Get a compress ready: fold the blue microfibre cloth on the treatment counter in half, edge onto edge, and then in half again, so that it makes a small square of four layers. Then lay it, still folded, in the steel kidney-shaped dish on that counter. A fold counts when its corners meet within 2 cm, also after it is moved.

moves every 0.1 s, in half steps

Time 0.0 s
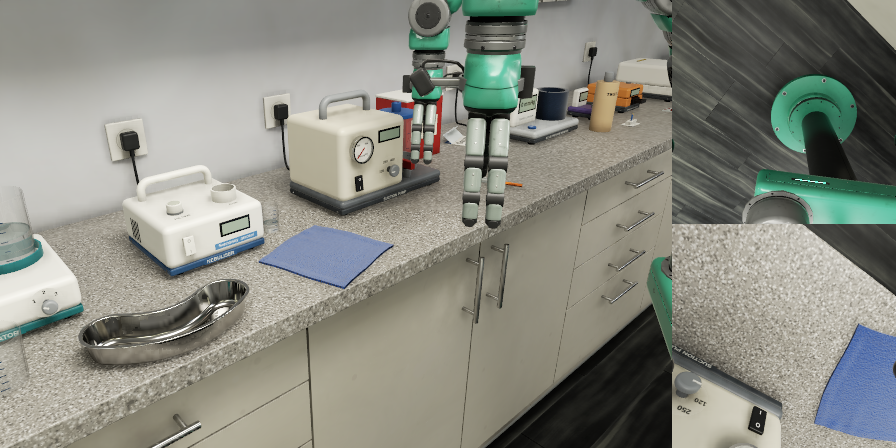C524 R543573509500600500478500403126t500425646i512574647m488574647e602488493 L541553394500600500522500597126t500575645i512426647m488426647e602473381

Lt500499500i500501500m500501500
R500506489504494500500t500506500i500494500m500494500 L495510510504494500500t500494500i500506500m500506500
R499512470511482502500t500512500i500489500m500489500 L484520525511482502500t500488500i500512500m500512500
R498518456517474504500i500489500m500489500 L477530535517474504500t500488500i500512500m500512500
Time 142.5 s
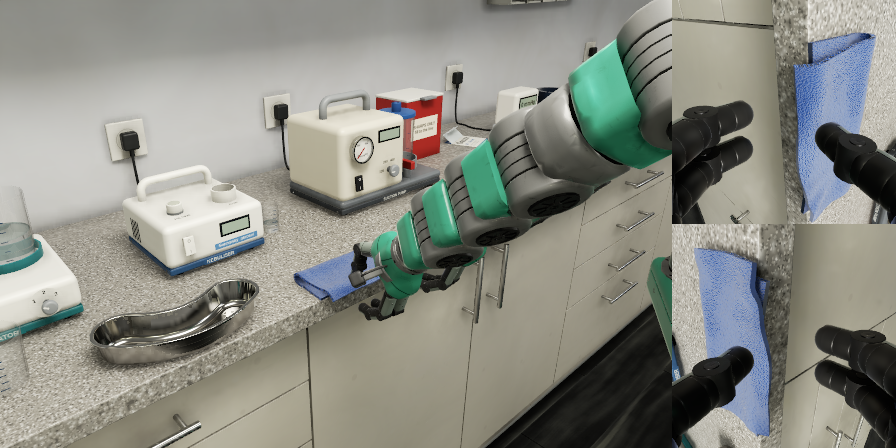C524 R532609451447571547553571453035t500473646i512526646m488526647e619521412 L510609433462571560463429560036t500527645i512474647m488474647e568517357

R484510508503500503500 L489510511503500501500
R468520517507500506500 L479522523508498503500
R461528521508500510500 L474528532510498505500
R463526521506500510500 L475526531509500507500
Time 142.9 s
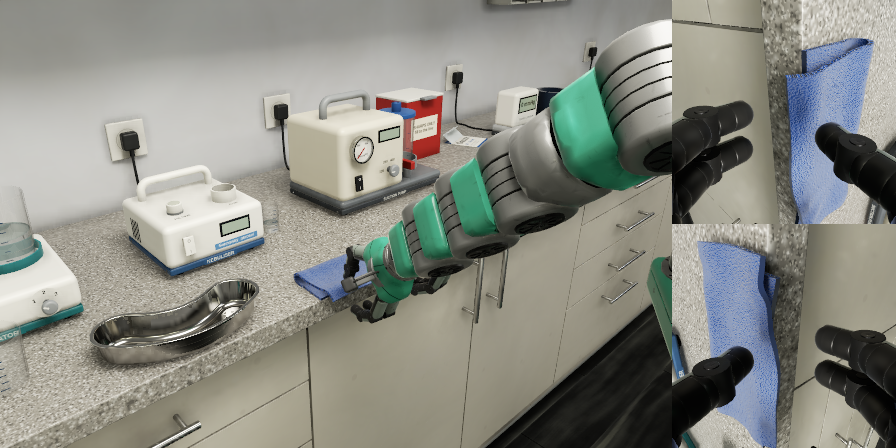C524 R527612454445567550550574456035t500473646i512526646m488526647e615527411 L506612437461568562464426557036t500527645i512474647m488474647e563523356

R469520519505500507500 L480518527506500504500
R476510516 L485510523503500503500
R480502514 L488502520
R482498514 L490498519
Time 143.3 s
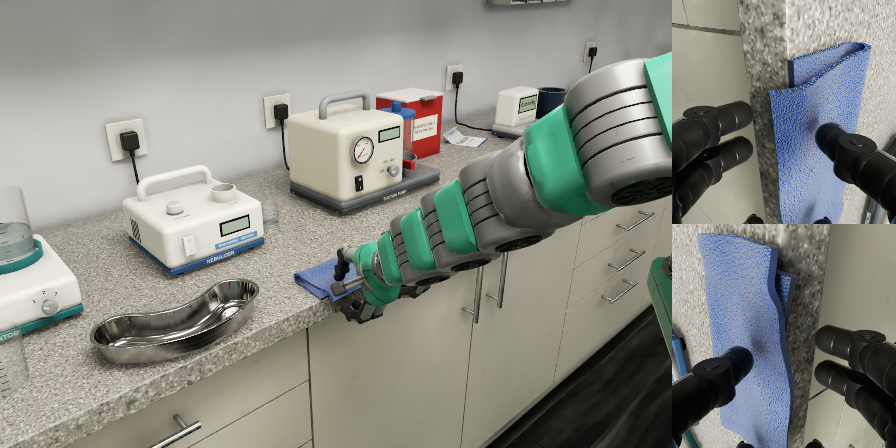C524 R521615458443564551548577457035t500473646i512526646m488526647e611532411 L503615442459565564466424555036t500527645i512474647m488474647e559529358

R487492511 L491494514
R492490507 L493492509
R494492502 L497492503
hold
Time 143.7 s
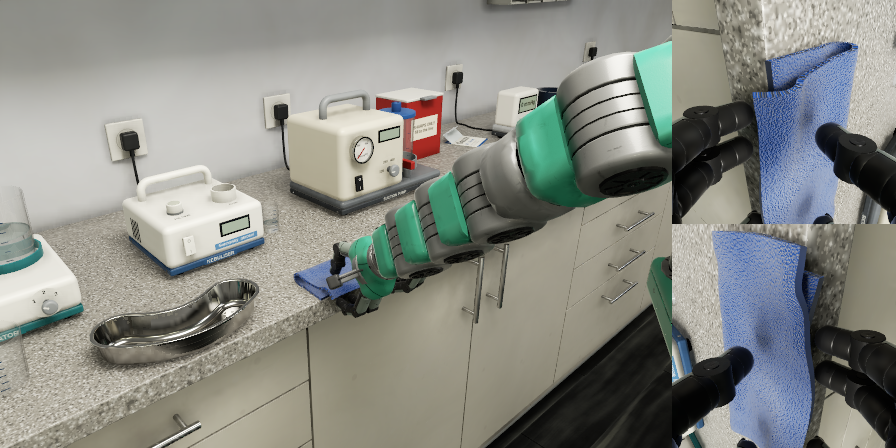C524 R519613460443564551548576457035t500473646i512526646m488526647e609531413 L502613445459565564466424555036t500527645i512474647m488474647e559528360

hold
hold
R502502499t500505500i500496501m500495500 L499500498502500499500t500495500i500505500m500505500
R504502499
R505502496t500505500i500496500m500495500 L501502497t500495500i500505500
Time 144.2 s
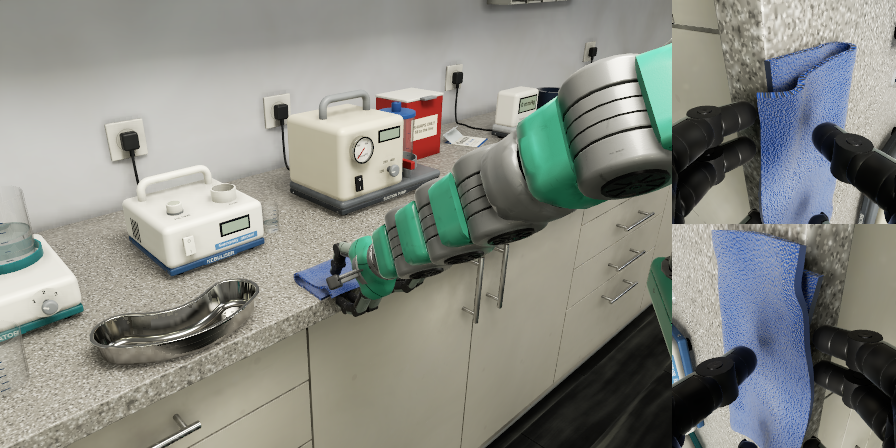C524 R519613460443564551548577457032t500475646i512525647m488524647e609531413 L502613444459564565465423554032t500525645i512476647m488476647e559528360

Rt500505500i500494500m500495500 L501502497t500495500i500505500m500505500
R503500497t500505500i500494500m500495500 L501500497t500495500i500505500m500505500
Rt500505500m500495500 L501500497t500495500i500505500m500505500
R503500497t500505500i500494500m500494500 L503500497t500495500i500505500m500505500
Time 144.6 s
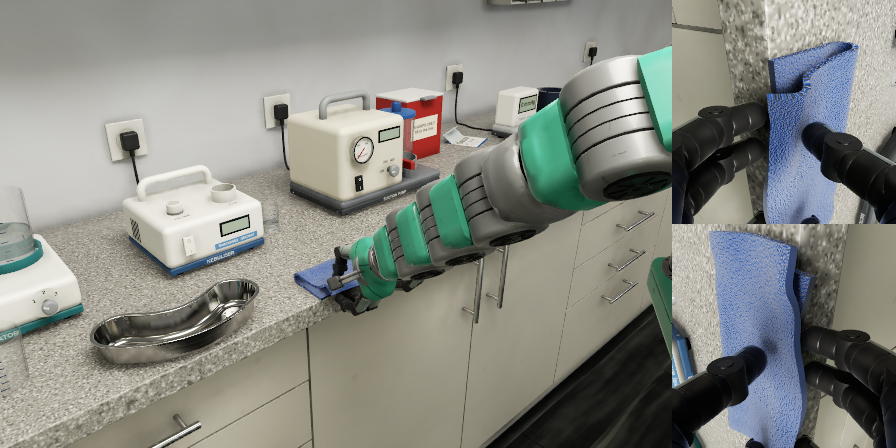C524 R520614459443564551548577457019t500482646i512518647m488518647e610531413 L502613444459564565465423554019t500518645i512483647m488482647e559529359

Rt500505500i500494500m500494500 L503500497t500495500i500505500m500505500
R503500497t500505500i500494500m500494500 L501500497t500495500i500506500m500505500
Rt500505500i500494500m500494500 L501502497t500495500i500506500m500505500
R501500497t500505500i500494500m500494500 L501502497t500495500i500506500m500505500
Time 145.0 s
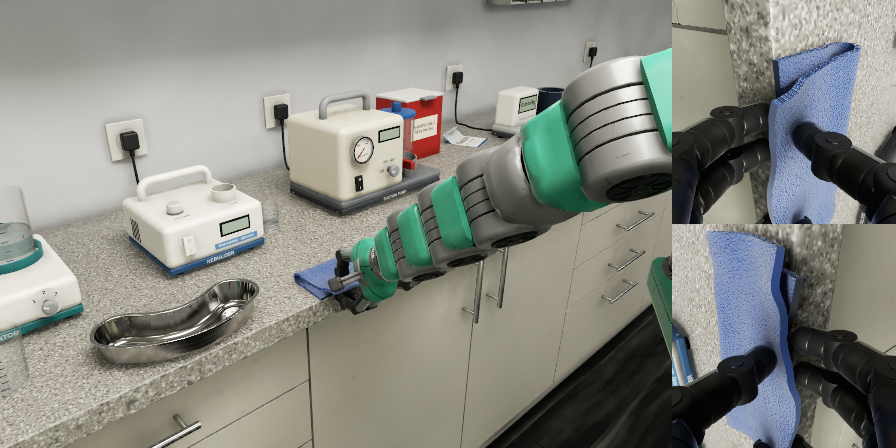C524 R521614458443564551548577457006t500488646i512512647m488511647e610531412 L502614443459564565465423554007t500513645i512489647m488488647e559529358

R502500499t500505500i500494500m500494500 L501500497t500495500i500506500m500505500
Rt500505500i500494500m500494500 L502500499t500495500i500506500m500505500
Rt500506499i500493499m500494499 Lt500495500i500506500m500505500
Rt500507499i500492499m500493499 Lt500494500i500507499m500505500
Rt500507497i500493497m500494497 Lt500498499m500506499
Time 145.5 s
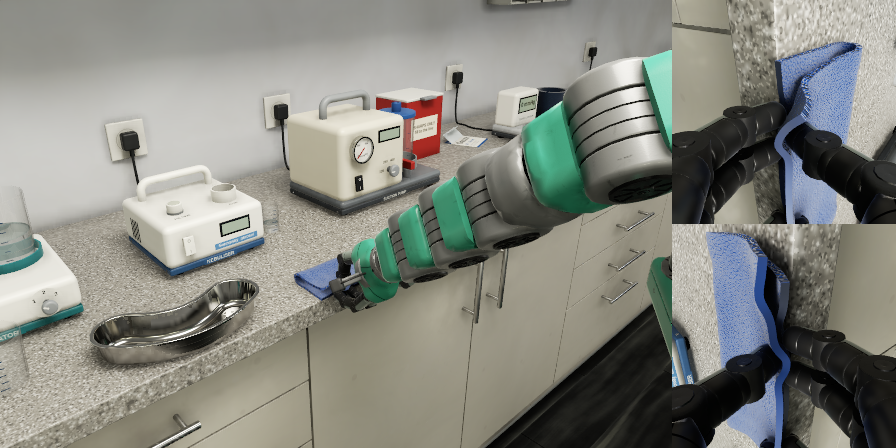C524 R521614458443564551548577457000t500491647i512507648m488506648e611531412 L503614443459564565465423554000t500509647i512493648m488492647e559529358

Rt500516492i500486493m500487494 Li500504498m500507499
Rt500525486i500479489m500480490 Lt500491496i500508496m500506497
Rt500527484i500478488m500479489 Lt500482492i500514493m500511494
Lt500474486i500520489m500517490
Rt500526485 Lt500473485i500522489m500519490
hold
R498496501 L496496501
R490484508497500497500 L490482508495500498500
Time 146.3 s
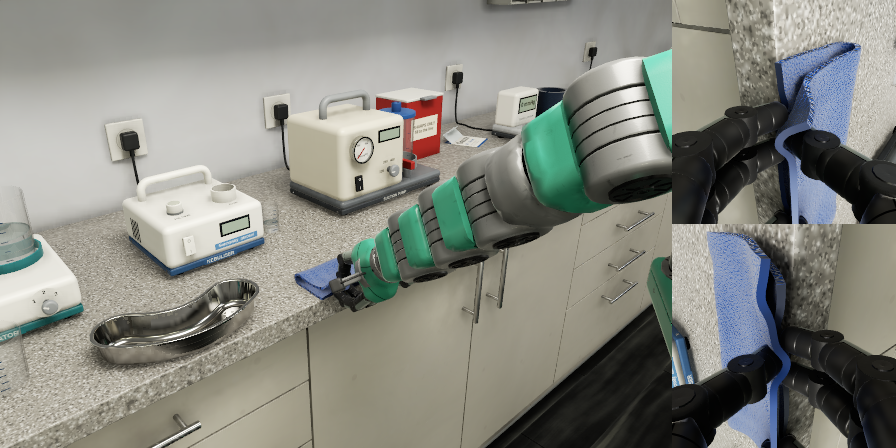C524 R521613458443564551548577457000t500492646i512506648m488504647e611531412 L502613443460564565465423554000t500508646i512494648m488495647e559529358

R482470515493500492500 L483468517492500495500
R478462521490500491500e470446550 L479460523489500494500
R474462523492500490500 L477460524489498494500
R473466525492500490500 L478464526489498494500
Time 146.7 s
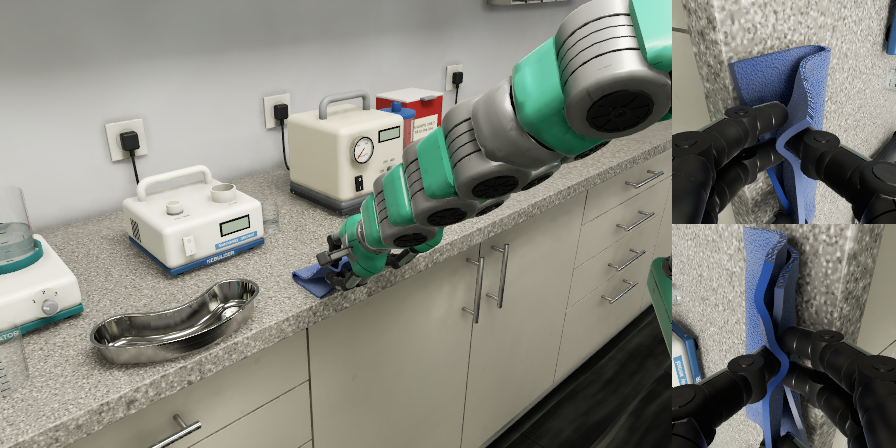C524 R516606462447570547552571453000t500492646i512506648m488504647e605521422 L499606447462571560462429559000t500508646i512494648m488495647e560516372

R472468528492500490500 L471466526490500495500
R470470527493500492500 L470472529490500495500
R468474529493500492500 L467474530490500495500e491478566
R467480532493500492500 L469480531491500493500
